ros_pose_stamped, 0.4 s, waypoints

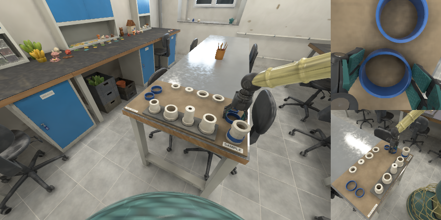R 638 -392 894, 0 0 -100, -46 -89 0, 83. Base. Camera 134 1 1400, 74 1 -67, 2 -100 0
pose: {position: {x: 0.6381, y: -0.3917, z: 0.8941}, orientation: {x: -0.972, y: 0.234, z: 0.001, w: 0.000}}
gripper: {position: 0.0831}
base: {forward: 0.0000, left: 0.0000, turn_left: 0.000}

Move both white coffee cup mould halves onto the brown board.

pose: {position: {x: 0.6376, y: -0.3912, z: 0.8994}, orientation: {x: -0.972, y: 0.235, z: 0.000, w: 0.002}}
gripper: {position: 0.0922}
base: {forward: -0.0001, left: 0.0000, turn_left: 0.000}
